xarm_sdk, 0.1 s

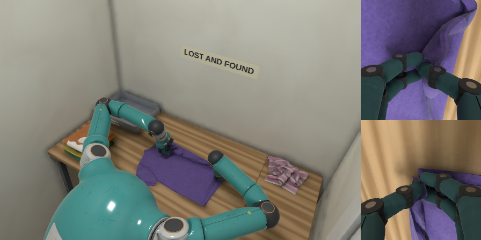R 577 -82 827, 49 9 -87, -85 -16 -49, 0, tips 0 -4 142, 12 7 145, -12 8 145. L 483 211 840, 39 7 -92, 91 16 39, 0, tips 0 4 142, 12 -6 145, -12 -5 144. Base. Camera -233 -552 1885, 56 54 -63, 71 -70 4
right.set_servo_cartesian([577.5, -82.3, 827.2, -150.4, 0.0, -79.5])
right.set_gripper_position(0)
right.move_thumb(0.0, -4.4, 141.9)
right.move_index(11.5, 7.1, 145.2)
right.move_middle(-11.5, 8.2, 144.9)
left.set_servo_cartesian([483.0, 210.5, 839.7, 156.7, 0.0, 99.9])
left.set_gripper_position(0)
left.move_thumb(0.0, 4.3, 141.5)
left.move_index(11.5, -5.9, 144.7)
left.move_middle(-11.5, -5.4, 144.0)
base.move(0.0, 0.0, 0.0)

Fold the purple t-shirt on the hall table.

right.set_servo_cartesian([577.6, -82.5, 827.3, -150.4, 0.0, -79.5])
right.move_thumb(0.0, 17.1, 128.3)
right.move_index(11.5, -12.6, 135.0)
right.move_middle(-11.5, -11.7, 134.9)
left.set_servo_cartesian([480.8, 210.7, 838.8, 156.9, -0.1, 99.9])
left.move_thumb(0.0, -16.1, 129.3)
left.move_index(11.5, 12.4, 134.5)
left.move_middle(-11.5, 12.5, 134.9)
